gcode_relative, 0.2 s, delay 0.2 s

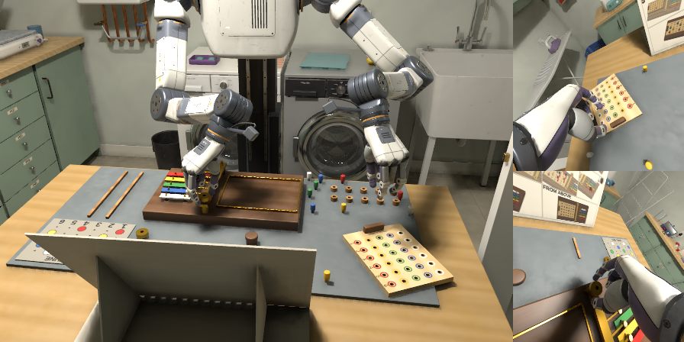R 545 -59 936, -1 0 -100, 67 -74 -1, 18, tips 7 24 125, 24 69 126, 7 44 71, -10 41 64, -21 41 57. L 561 342 988, 0 0 -100, -91 -41 1, 12, tips 11 -26 124, 21 -72 125, 6 -34 78, -12 -67 121, -18 -33 68. Base. Camera 1418 181 1490, -87 -11 -48, -12 99 -2

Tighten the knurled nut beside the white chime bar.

T1 G91 G1 X0.0 Y0.0 Z0.0 A0.0 B0.0 C0.0 S0.0
T1 M100 (thumb) 6.7 7.1 -0.7
T1 M100 (index) -5.7 -7.3 -1.9
T2 G91 G1 X0.0 Y0.0 Z0.0 A0.0 B0.0 C0.0 S11.6
